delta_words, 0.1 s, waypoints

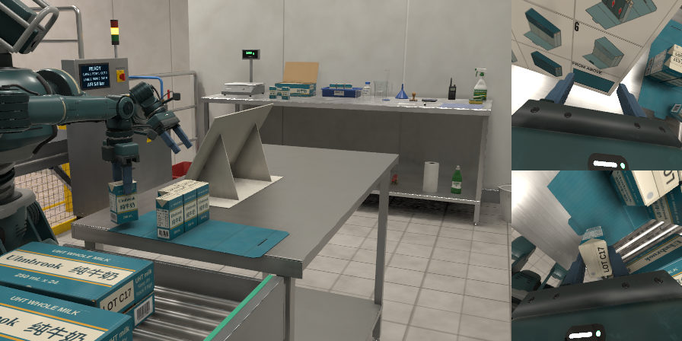R -345 364 1366, 0 100 0, 65 0 -76, 40. L -230 314 1672, 61 77 -19, -30 0 -95, 78. Base. Camera 471, 0 23 97, 100 0 0

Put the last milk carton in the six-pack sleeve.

R right 15 near 25 ccw 13 close 4 L right 0 tipaway 0 B500500500
